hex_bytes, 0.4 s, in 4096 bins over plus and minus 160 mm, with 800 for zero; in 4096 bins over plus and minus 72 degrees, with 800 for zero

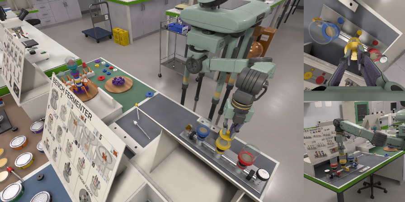R 297 542 420, 0 100 0, 97 0 -26, 15. Base. Camera 729, -1 66 75, 100 2 0

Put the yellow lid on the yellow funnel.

8007FF7E08037FA800C65800800800
